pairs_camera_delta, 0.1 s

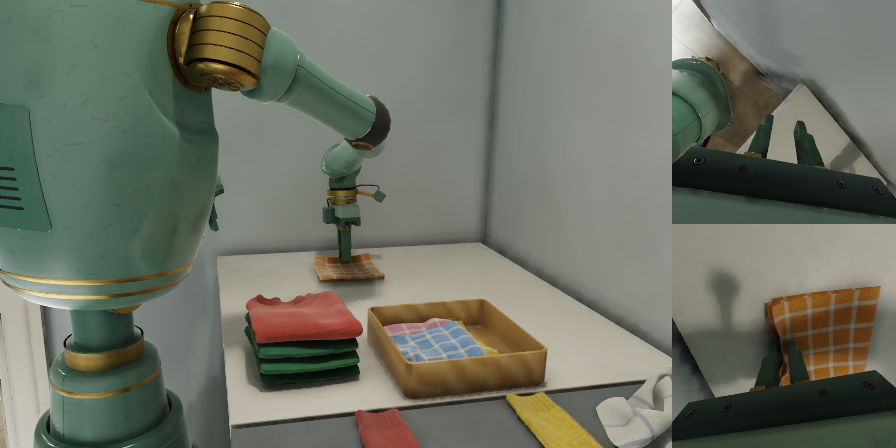R 20 71 1392, 4 99 15, 27 13 -95, 13. L -290 12 1360, 13 86 49, 69 -43 58, 30. Base. Camera 1222, 1 -97 -24

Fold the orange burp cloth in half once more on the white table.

R: position x=-1 y=-1 z=+3 grip=+7 | L: position x=+0 y=+0 z=+0
